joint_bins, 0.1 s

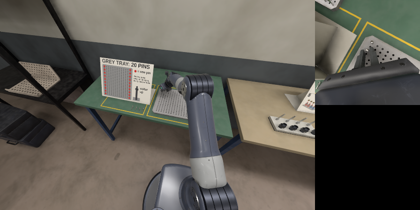R joints -21 62 53 22 38 -39, 702 299 37, 36 38 -85, 72 -69 0, 16. Torso joints 493. Base. Camera 17 173 665, 62 16 -77, 25 -97 0

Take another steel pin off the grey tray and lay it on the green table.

127 128 128 126 128 132 17 128 128 128 128
